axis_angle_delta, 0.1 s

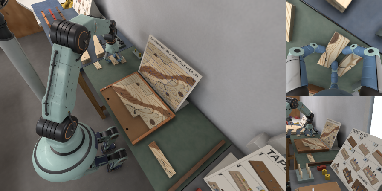R 347 420 1, -5 -1 -100, 99 15 -5, 44, tips 0 -32 134, 24 15 133, -24 15 133. Base. Camera 208 -352 693, 23 49 -84, 90 -44 0

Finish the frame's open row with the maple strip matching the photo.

position: 0.0 0.0 0.5; rotation: 0.24 0.96 0.14 0.1; gripper: 2.8; thumb: 0.0 0.7 -0.4; index: -0.4 -0.4 -0.4; middle: 0.5 -0.4 -0.4
base: 0.0 0.0 0.0
